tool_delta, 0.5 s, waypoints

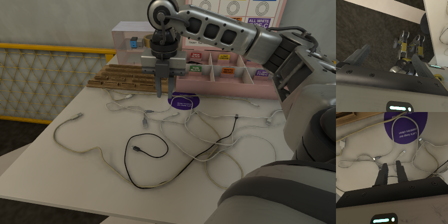R -10 279 394, 0 100 0, 99 0 -12, 22. L -377 -49 -146, 0 100 0, 77 0 64, 110. Base. Head -40 42. Camera 363, 0 67 74, 100 0 0

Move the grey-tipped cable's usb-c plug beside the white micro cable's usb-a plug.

R503481493500501389500 L500500500 B500500500
